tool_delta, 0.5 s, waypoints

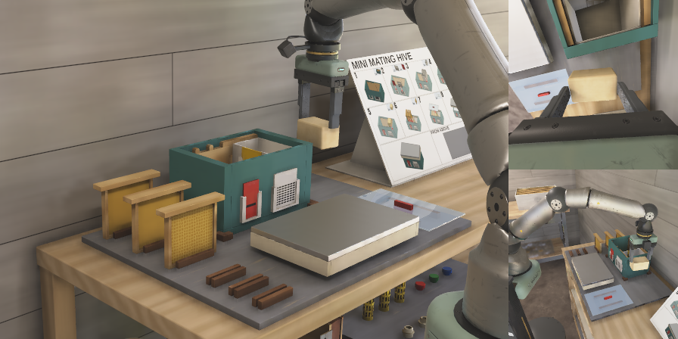R 140 372 1544, 0 100 0, -61 0 79, 79. Base. Camera 554, 1 30 95, 100 -3 0

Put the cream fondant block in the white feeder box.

R578516455500500488487 B500500500
